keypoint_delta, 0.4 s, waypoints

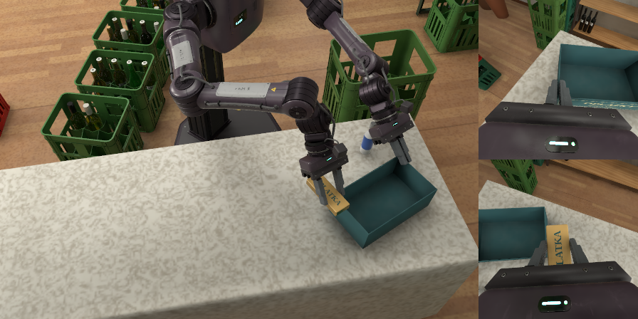R 189 946 575, 25 82 -52, -84 -9 -53, 45. L 415 997 717, 41 64 -65, -85 0 -53, 4. Camera 1083, -4 81 59, 100 5 0

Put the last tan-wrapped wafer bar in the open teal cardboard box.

R540502500494499497504500504 L500500500504501502496501498
